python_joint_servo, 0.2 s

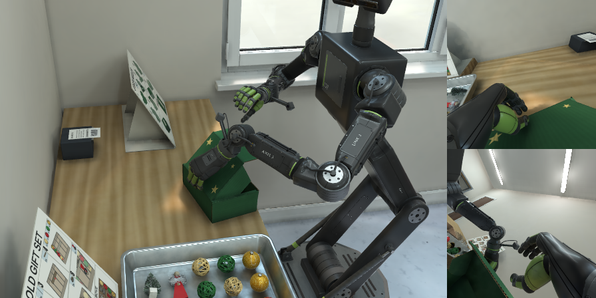R joints 16 48 -47 137 -36 -15 64, 393 -20 1052, 70 58 -41, 14 46 88, 45, tips 15 17 124, 21 77 125, 4 77 126, -13 78 121, -28 80 110. L joints 51 36 -57 98 38 -68 74, 568 113 908, 4 -41 -91, -97 -23 7, 6, tips 15 -36 124, 21 -57 126, 4 -58 126, -12 -58 122, -28 -60 109. Torso joints 441. Base. Camera 802 1416 1791, -20 -84 -51, -98 22 2
right.servo_j([0.275, 0.833, -0.814, 2.387, -0.636, -0.265, 1.116])
right.gripper.move(0.045)
right.move_thumb(0.015, 0.017, 0.124)
right.move_index(0.021, 0.077, 0.125)
right.move_middle(0.004, 0.077, 0.126)
right.move_ring(-0.013, 0.078, 0.121)
right.move_little(-0.028, 0.080, 0.110)
left.servo_j([0.893, 0.628, -0.987, 1.712, 0.666, -1.181, 1.297])
left.gripper.move(0.006)
left.move_thumb(0.015, -0.036, 0.124)
left.move_index(0.021, -0.057, 0.126)
left.move_middle(0.004, -0.058, 0.126)
left.move_ring(-0.012, -0.058, 0.122)
left.move_little(-0.028, -0.060, 0.109)
torso.move(0.441)
base.move(0.000, 0.000, 0.000)

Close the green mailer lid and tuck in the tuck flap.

right.servo_j([0.378, 0.730, -0.950, 2.411, -0.564, -0.530, 1.030])
right.move_thumb(0.015, 0.016, 0.124)
left.servo_j([0.892, 0.629, -0.987, 1.714, 0.666, -1.180, 1.298])
left.gripper.move(0.008)
left.move_thumb(0.015, -0.034, 0.125)
left.move_index(0.021, -0.058, 0.126)
